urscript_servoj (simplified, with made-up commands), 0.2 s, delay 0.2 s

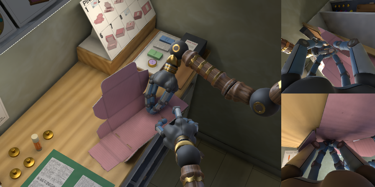R joints -27 20 41 79 34 -103 -142, 659 -61 822, -1 73 -68, -72 46 51, 0, tips 0 -6 179, 9 3 180, -2 10 181, -11 1 179. L joints 86 40 -132 119 31 -30 -2, 530 -13 889, 49 -71 -51, -31 41 -86, 56, tips 0 37 179, 38 0 178, 0 -39 178, -38 0 179. Torso joints 458. Base. Camera 269 737 1983, 32 -56 -77, -85 -53 4
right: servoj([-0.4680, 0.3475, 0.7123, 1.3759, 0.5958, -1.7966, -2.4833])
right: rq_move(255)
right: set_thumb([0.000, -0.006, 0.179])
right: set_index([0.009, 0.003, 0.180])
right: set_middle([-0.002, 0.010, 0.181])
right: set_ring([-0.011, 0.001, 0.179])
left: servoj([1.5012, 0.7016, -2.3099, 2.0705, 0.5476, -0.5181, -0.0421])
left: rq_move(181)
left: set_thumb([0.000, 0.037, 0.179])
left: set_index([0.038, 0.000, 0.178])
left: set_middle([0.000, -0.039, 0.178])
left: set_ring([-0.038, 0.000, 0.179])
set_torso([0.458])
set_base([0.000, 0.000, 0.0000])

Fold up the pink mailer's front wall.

right: servoj([-0.5172, 0.3070, 0.7155, 1.4709, 0.6018, -1.7846, -2.3843])
right: set_thumb([0.000, 0.015, 0.165])
right: set_index([-0.025, 0.000, 0.156])
right: set_middle([0.000, -0.024, 0.156])
right: set_ring([0.020, 0.000, 0.157])
left: servoj([1.4350, 0.9247, -2.3216, 2.0873, 0.8341, -0.4097, -0.0689])
left: rq_move(199)
left: set_thumb([0.000, 0.029, 0.179])
left: set_index([0.033, 0.000, 0.178])
left: set_middle([0.000, -0.033, 0.178])
left: set_ring([-0.030, 0.000, 0.179])
